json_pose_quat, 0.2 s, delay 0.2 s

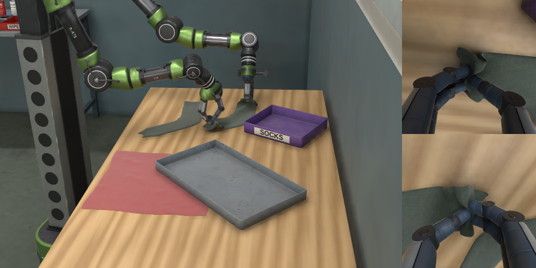R 586 -32 41, 0 0 -100, -76 -65 0, 0, tips 0 -6 142, 12 8 145, -12 8 145. L 677 205 41, 0 0 -100, 13 -99 0, 0, tips 0 6 143, 12 -8 145, -12 -8 145. Base. Camera 1128 -1854 877, -28 86 -43, 96 29 -3
{"right": {"position": [0.586, -0.032, 0.041], "rotation": [0.001, 0.909, -0.418, -0.001], "gripper": 0.000, "thumb": [0.000, -0.006, 0.142], "index": [0.012, 0.008, 0.145], "middle": [-0.012, 0.008, 0.145]}, "left": {"position": [0.677, 0.205, 0.041], "rotation": [0.000, -0.998, -0.066, 0.001], "gripper": 0.000, "thumb": [0.000, 0.006, 0.143], "index": [0.012, -0.008, 0.145], "middle": [-0.012, -0.008, 0.145]}, "base": [0.000, 0.000, 0.000]}

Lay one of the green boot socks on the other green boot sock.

{"right": {"position": [0.553, -0.046, 0.071], "rotation": [0.001, 0.917, -0.400, 0.000], "thumb": [0.000, -0.001, 0.140], "index": [0.012, 0.002, 0.143], "middle": [-0.012, 0.002, 0.143]}, "left": {"position": [0.635, 0.192, 0.069], "rotation": [0.000, -0.996, -0.085, 0.001], "thumb": [0.000, 0.000, 0.140], "index": [0.012, -0.002, 0.143], "middle": [-0.012, -0.002, 0.143]}}
